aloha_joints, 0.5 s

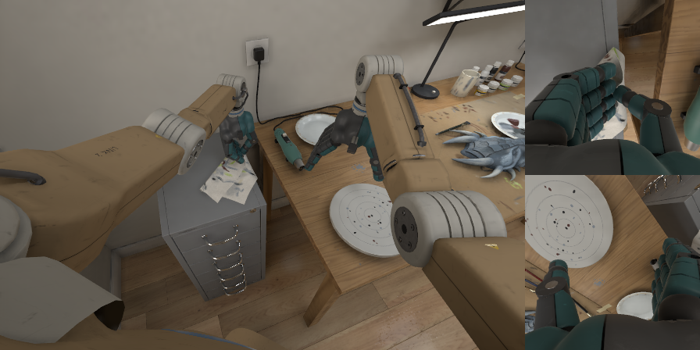R joints 64 -10 46 4 -104 -64, 640 25 164, 0 0 -100, 0 100 0, 156, tips 0 -96 181, 43 93 184, 14 93 184, -14 93 184, -43 93 184. L joints 54 24 28 -159 79 -57, 683 400 33, 7 2 -100, 65 -76 3, 0, tips 0 15 179, 43 -5 183, 14 -5 183, -14 -5 183, -43 -5 183. Torso joints 533. Camera 98 36 678, 59 27 -76, 42 -91 0
[0.940, 0.424, 0.494, -2.775, 1.385, -1.003, 0.00, 0.000, 0.015, 0.179, 0.043, -0.005, 0.183, 0.014, -0.005, 0.183, -0.014, -0.005, 0.183, -0.043, -0.005, 0.183, 1.126, -0.176, 0.797, 0.069, -1.823, -1.123, 1.00, 0.000, -0.096, 0.181, 0.043, 0.093, 0.184, 0.014, 0.093, 0.184, -0.014, 0.093, 0.184, -0.043, 0.093, 0.184, 0.533]

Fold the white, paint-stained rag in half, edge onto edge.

[0.847, 0.468, 0.619, -2.628, 1.390, -1.029, 0.00, 0.000, -0.007, 0.169, 0.043, 0.005, 0.179, 0.014, 0.005, 0.179, -0.014, 0.005, 0.179, -0.043, 0.005, 0.179, 1.126, -0.177, 0.797, 0.068, -1.823, -1.122, 1.00, 0.000, -0.096, 0.181, 0.043, 0.093, 0.184, 0.014, 0.093, 0.184, -0.014, 0.093, 0.184, -0.043, 0.093, 0.184, 0.533]
